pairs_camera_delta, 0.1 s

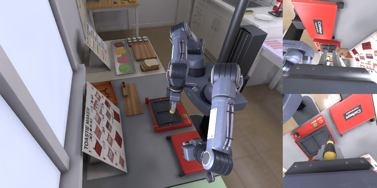R 167 63 912, 3 73 68, -19 68 -71, 29. L 203 219 762, -13 4 99, -98 14 -14, 18. Base. Camera 1691, -1 -73 -69

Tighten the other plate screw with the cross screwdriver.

R: position x=+0 y=+1 z=+1 rotation rx=+0.1 ry=+2.9 rz=+2.7 grip=-29 | L: position x=+0 y=+0 z=+0 | base forward=+0 left=+0 turn_left=+0.0
